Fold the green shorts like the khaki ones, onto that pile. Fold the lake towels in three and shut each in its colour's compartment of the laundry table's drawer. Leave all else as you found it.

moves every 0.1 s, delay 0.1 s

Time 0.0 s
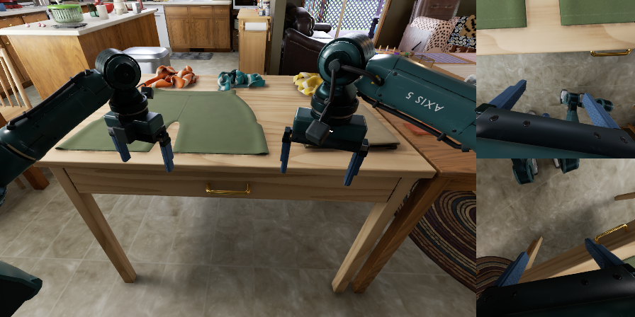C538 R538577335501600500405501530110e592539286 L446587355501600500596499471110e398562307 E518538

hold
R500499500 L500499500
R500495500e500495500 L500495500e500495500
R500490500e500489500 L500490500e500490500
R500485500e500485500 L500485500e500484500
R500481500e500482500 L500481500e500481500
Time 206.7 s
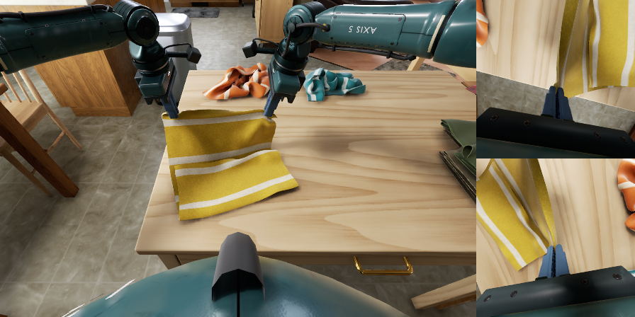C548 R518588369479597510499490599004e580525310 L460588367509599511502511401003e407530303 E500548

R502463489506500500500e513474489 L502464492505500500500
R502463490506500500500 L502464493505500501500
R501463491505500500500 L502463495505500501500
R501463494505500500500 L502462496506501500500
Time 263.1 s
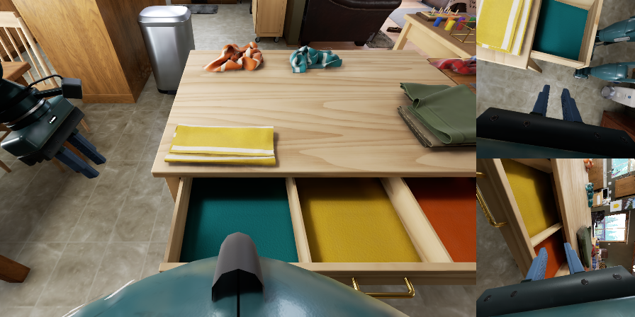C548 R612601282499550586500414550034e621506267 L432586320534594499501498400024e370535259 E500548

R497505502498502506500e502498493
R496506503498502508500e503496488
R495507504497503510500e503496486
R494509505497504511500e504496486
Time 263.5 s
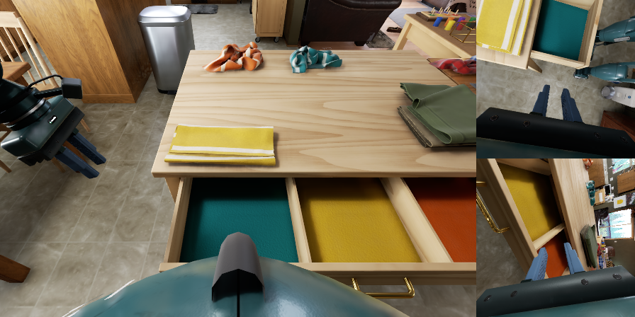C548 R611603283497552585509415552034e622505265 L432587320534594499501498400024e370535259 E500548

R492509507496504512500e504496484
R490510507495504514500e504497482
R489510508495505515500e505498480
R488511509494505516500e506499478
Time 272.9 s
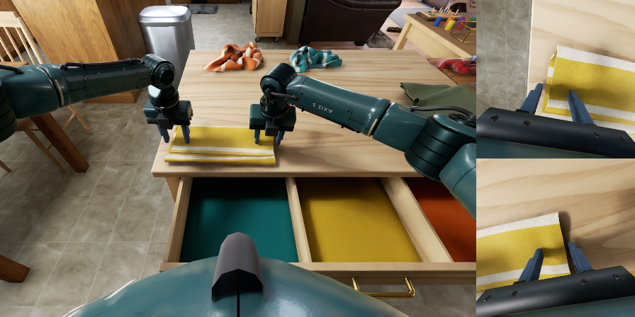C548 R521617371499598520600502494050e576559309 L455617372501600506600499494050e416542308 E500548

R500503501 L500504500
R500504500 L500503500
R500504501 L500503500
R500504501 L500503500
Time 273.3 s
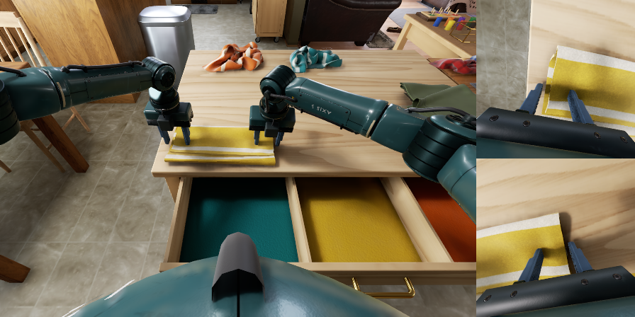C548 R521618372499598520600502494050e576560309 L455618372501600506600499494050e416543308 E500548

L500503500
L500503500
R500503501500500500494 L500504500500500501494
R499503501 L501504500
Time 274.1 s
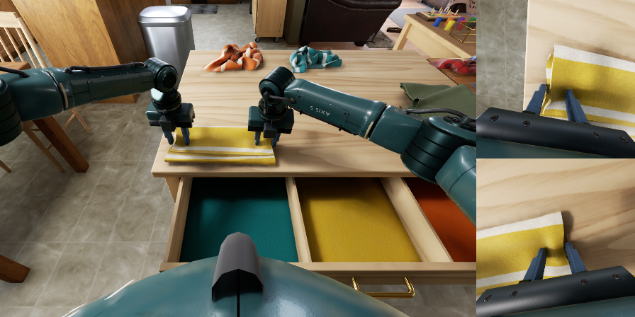C548 R520618372498598521600503493038e575560309 L456619372501600506600499494037e417543308 E500548

R499504501500500499494 L500504500500500501495
R498504500500500499500 L501504500
R498504500499500499492 L500505501500499501492
R498505500 L501504500
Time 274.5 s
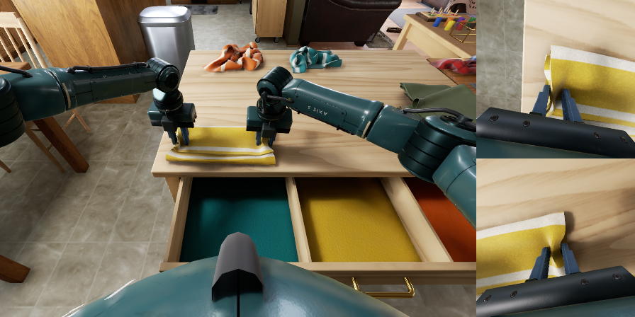C548 R518618372499598521600503494025e574560309 L458619372501600506600499494024e417543309 E500548

R499505500499500499493 L500504500499500501493
R498505500 L501505500
R499504500500500499493 L501505501500500500495
R498504500 L501504500
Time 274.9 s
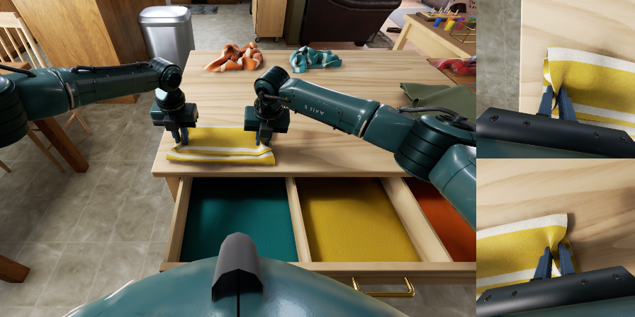C548 R517618372499598520600503494015e572560310 L459619372501600506600500494012e419543309 E500548

R498505500499500500494 L501504500
R498505500499500500494 L502505500
R498505500500500500494 L502504500
R498504500500500499495
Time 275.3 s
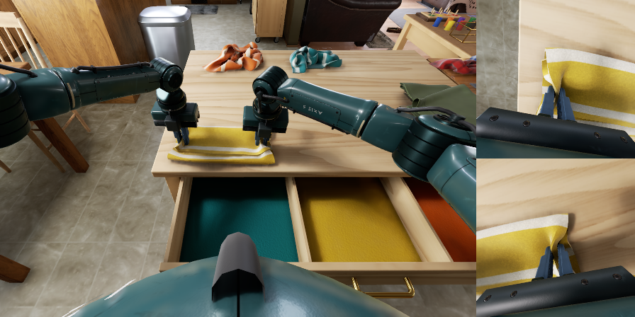C548 R516618372499598521600503494011e572560310 L460619372501600507600499494008e419543309 E500548

R499504500499500499495 L501504500
R499505500499500500495
R499504500500500500495 L501505500499500500500
hold
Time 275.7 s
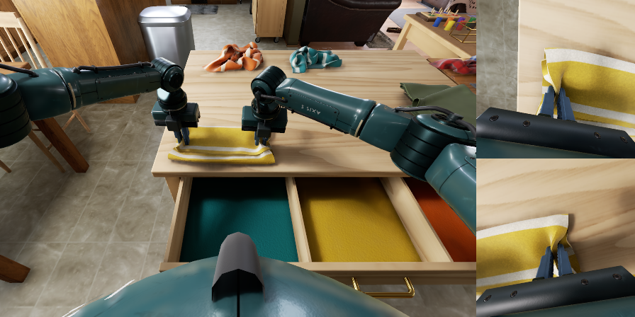C548 R516618372499598521600502493010e571560310 L460619372501600506600500494008e419543309 E500548

L501504500
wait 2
R500502500 L501501500
R500499500 L501498500
R499494500 L501494500
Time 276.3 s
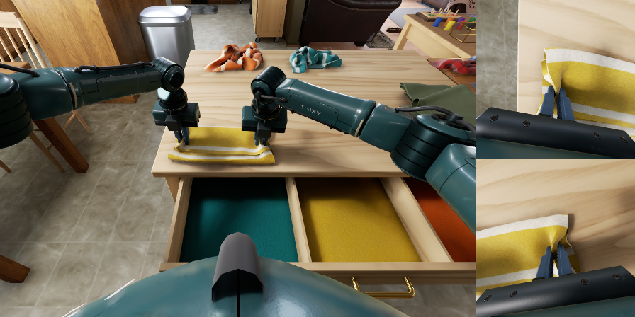C548 R516618372499598521600502493009e571560310 L460618372501600506600500494008e420543309 E500548

R499489499 L501489500
R499485499499499500500 L500485500
R500483500 L500483500
R499484500 L501484500
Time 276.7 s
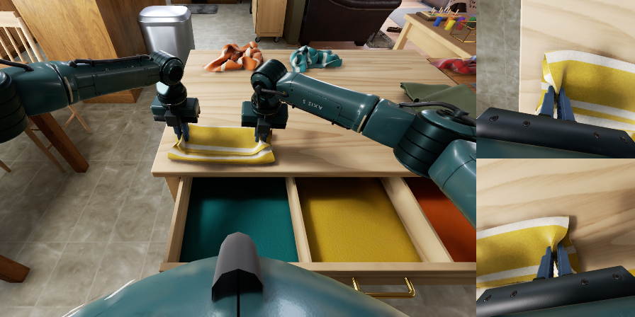C548 R516614372499598520600502494009e572558310 L460614372501600506600500494008e419541309 E500548

R499486500 L501486500
R500490500 L500490501
R500493501 L500493501
R500496501 L500496500
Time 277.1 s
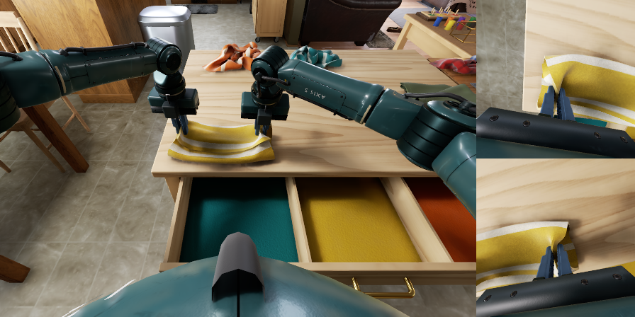C548 R515608372499598520600502494009e572555311 L461608372501600506600500494008e418539309 E500548

hold
hold
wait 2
R500498500 L500498500
R500494500 L500495499500499500500
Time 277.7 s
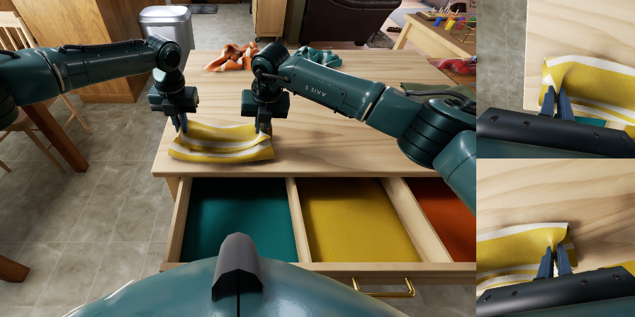C548 R515607372499598520600502494009e572555311 L461607372501600506600500494008e418538309 E500548

R501490499 L500490499
R501487498 L499487498
R501485497 L499484498
R501483497 L499484498
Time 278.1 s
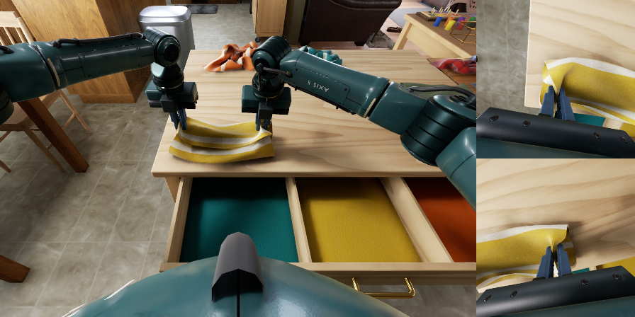C548 R516603372499598520600502494009e573553311 L460603372501600506600500495008e417536308 E500548

R501483498 L499484498e497489498
R501486499 L499486498e498488498
R500490499 L499490499e498493498
R500493499 L500493499
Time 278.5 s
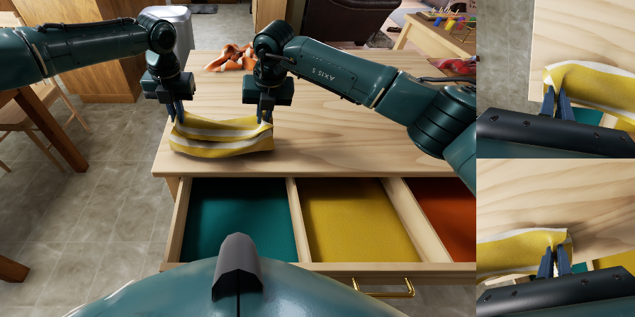C548 R516595371499598520600502494009e574549312 L460596371501600506600499495008e416531308 E500548

R500496500501500500500
L500499500
hold
R500500500
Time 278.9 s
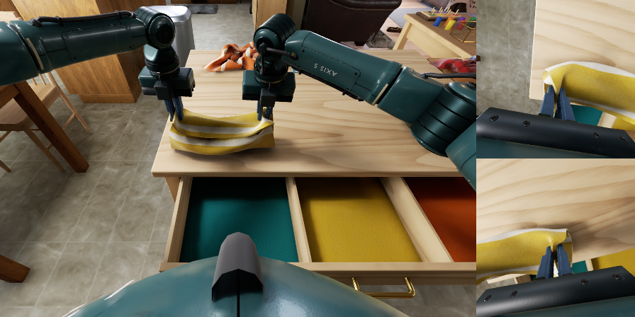C548 R516594371499598521600502494009e574549312 L460595370501600506600500495008e416531308 E500548

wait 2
R501499496 L500498496
R502497492 L501497491500499500500
R503495486500499500500 L502495486
R504494482 L503494482
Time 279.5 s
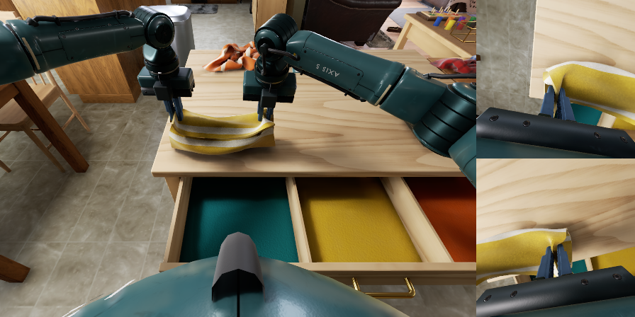C548 R516594369499598521600502494009e575549311 L460594369501600506600500496008e414531307 E500548

R505494478499499500500 L504493478499499500500
R505493476499499499500 L505493475
R505494474 L505494474499499500500
R505495474500499500500 L505495473e489492493
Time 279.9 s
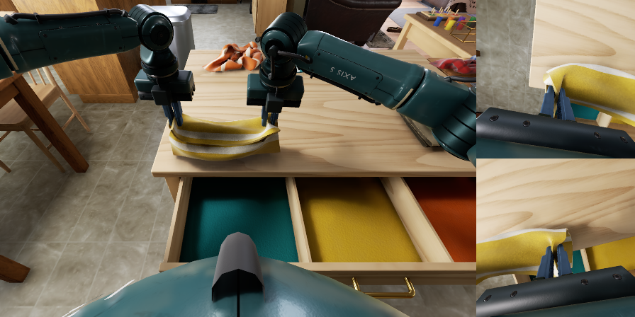C548 R518591360499598521600502495009e582549309 L462591360501600505600500497008e409528304 E500548

R506497474499498500500 L505496473499499500500
R505498474 L505498474499498500500
R504499475 L505500474
R505500475500499499500 L506500474
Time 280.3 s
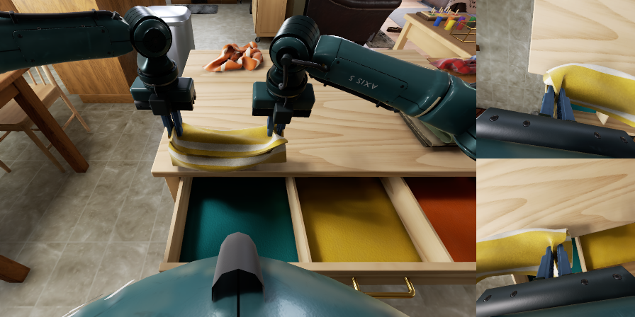C548 R520589349499598520600502497009e588550307 L464590348500600505600500499008e404526301 E500548

R506500474 L506500474500499500500
R506501473500499500500 L506501473
R505501473499499500500 L505501473
R505502473 L505501473499499500500e495496496
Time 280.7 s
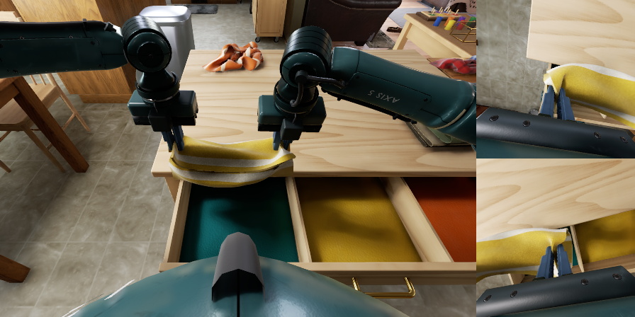C548 R523589338499598521600501498009e594551304 L467590337500600505600500500008e401526299 E500548

R505502474500499500500 L505502474e497495497
R505503475500499500500 L506503474
R505503477 L506503476500499499500
R504503480499499499500 L504503479
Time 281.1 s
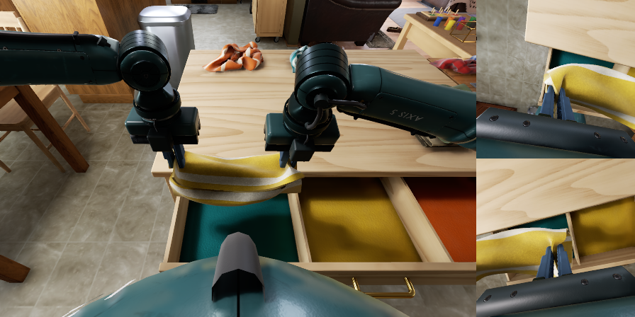C548 R525590326499598521600501500009e598552302 L469591325500600504600500501008e400524298 E500548

R503503484 L503503485500499500500
R502503489 L502503490
R502502495 L502502495
R501500498
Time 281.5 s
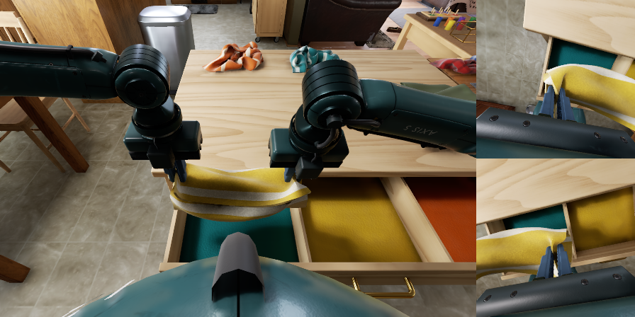C548 R527591319499598520600501500009e600553300 L471592318501600505600499502008e399525298 E500548

L500500500
hold
hold
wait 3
B500498500
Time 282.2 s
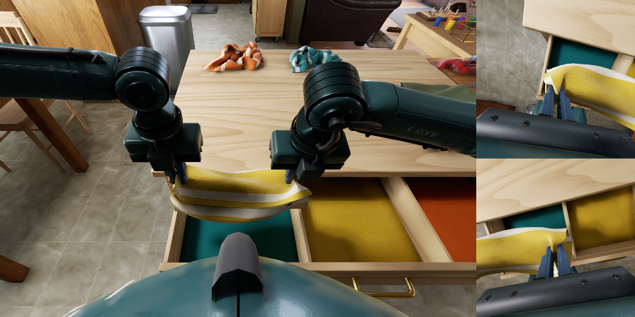C548 R527591319499598520600501500009e600553300 L471592318501600505600499502008e399525298 E500548

B500495500
B500490500
B500486500
B500483500
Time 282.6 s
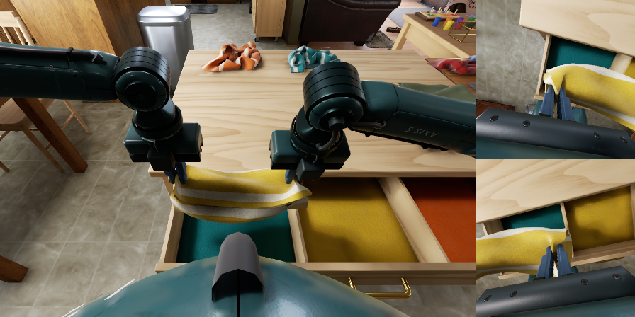C548 R527591319500598520600500500009e600553300 L471592318501600505600499502008e398525298 E500548

B500480500
B500476500
B500473500
B500471500
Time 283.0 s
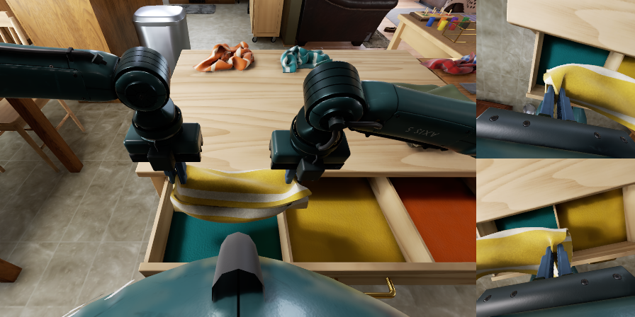C548 R527591319500598520600500500009e599553300 L471592318501600505600499502008e398525298 E500548

B500468500
B500466500
B500464500
B500463500
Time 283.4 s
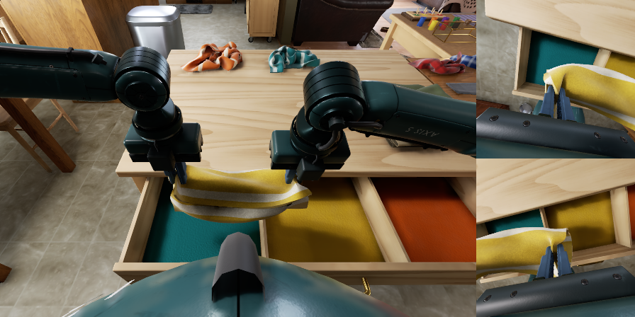C548 R527591319499598520600501500009e598553300 L471592318501600505600499502008e397525298 E500548

B500462500
B500461500
B500461500
B500461500
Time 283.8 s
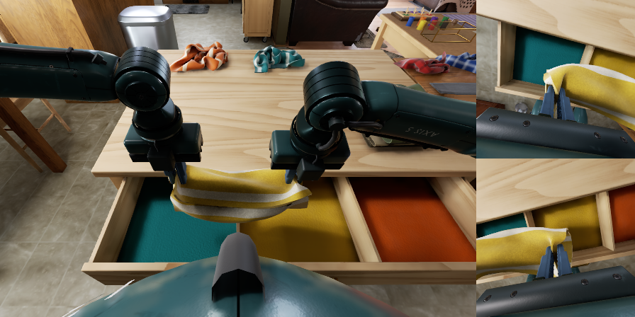C548 R527591319499598520600501500009e600553300 L471592318501600505600499502008e399525298 E500548

B500462500
B500464500
B500465500
B500466500
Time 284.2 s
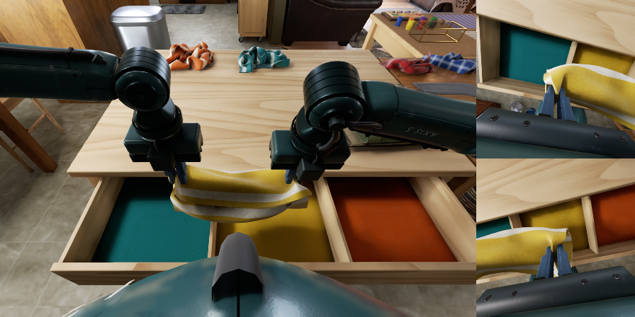C548 R527591319499598520600501500009e598553300 L471592318501600505600499502008e397525298 E500548

B500468500
B500471500
B500474500
B500477500
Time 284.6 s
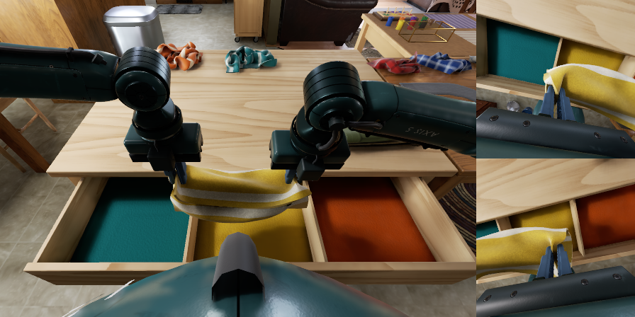C548 R527591319499598520600501500009e599553300 L471592318501600505600499502008e398525298 E500548

B500480499
B500484499
B500488500
B500491501
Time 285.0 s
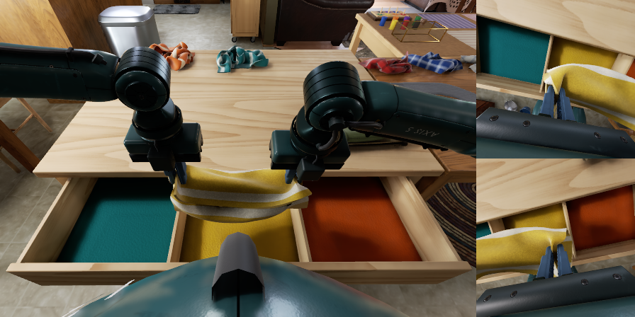C548 R527591319499598520600501500009e599553300 L471592318501600505600499502008e398525298 E500548

hold
hold
R499500500
hold
